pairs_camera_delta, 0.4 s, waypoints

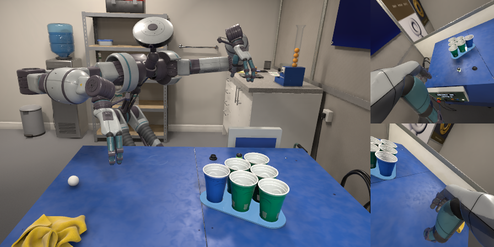R -255 113 954, -1 94 33, 36 31 -88, 60, tips 21 18 153, 30 98 154, 6 98 154. L 305 -259 1447, -3 94 33, -49 -31 82, 119, tips 21 14 152, 30 -130 154, 6 -130 154. Camera 579, 2 -94 -33

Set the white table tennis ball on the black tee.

R: position x=-157 y=+33 z=+33 rotation rx=+0.3 ry=+4.1 rz=+2.1 grip=+1 thumb thumb_x=+0 thumb_y=+0 thumb_z=+0 middle middle_x=+0 middle_y=+0 middle_z=+0 | L: position x=+0 y=+0 z=+0 rotation rx=+0.0 ry=+0.0 rz=-0.1
